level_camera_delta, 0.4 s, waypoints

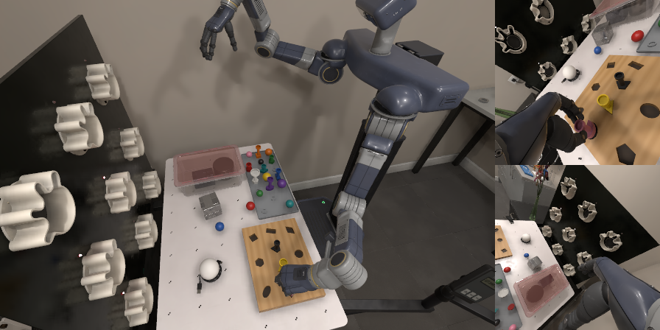R -100 310 895, 0 100 0, -75 0 -66, 96, tips 15 -12 123, 21 106 124, 4 106 125, -13 107 122, -28 104 102. L 113 791 266, 0 100 0, 98 0 -21, 19, tips 16 -30 124, 24 -63 125, 6 -64 125, -10 -41 60, -22 -40 55. Base. Camera 881, -2 70 71, 100 3 0

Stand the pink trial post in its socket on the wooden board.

R500500500500500500500t500500500 L502502500500500500484t501491498i499504499m500502499r499499498l500499498 B500500500
